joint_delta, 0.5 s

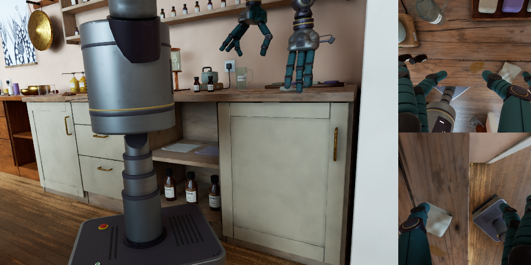R joints -30 65 -40 90 31 34 119, 760 -106 938, 7 3 -100, -71 -70 -7, 202, tips 0 -119 232, 37 165 206, 0 117 235, -37 164 207. L joints -45 59 -71 101 37 53 102, 674 258 1119, -3 8 -100, 70 -71 -8, 103, tips 0 67 232, 37 -160 210, 0 -65 234, -37 -164 207. Torso joints 242. Camera -14 -1203 992, 24 95 -20, 97 -25 -5

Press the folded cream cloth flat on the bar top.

R501501501500501498499500t500500500i500501500m500500500r500500500 L575506656392397469562501t500501500i500495495m500500500r500500500
